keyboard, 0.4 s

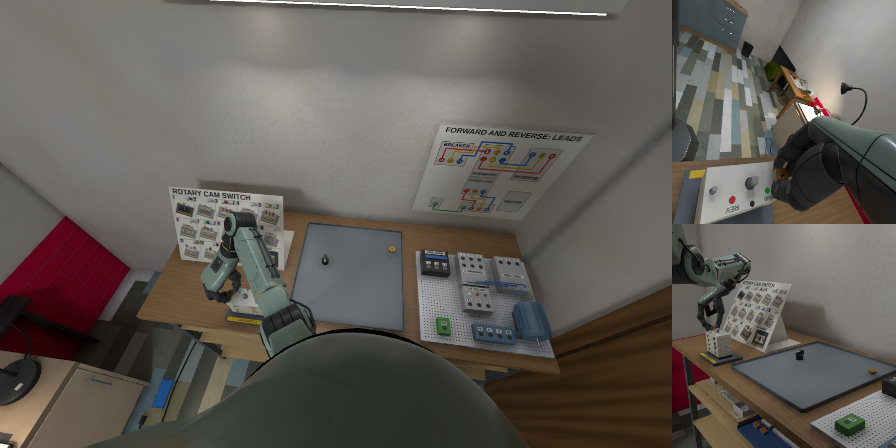R -342 841 370, 0 100 0, -72 0 -69, 16, tips 19 39 149, 31 74 150, 8 74 150, -14 49 70. Base. Camera 952, 0 79 61, 100 0 0

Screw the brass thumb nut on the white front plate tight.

> d1 s1 e13 x15 thumb 0 1 -1 index -1 -1 0 ring 0 2 -1
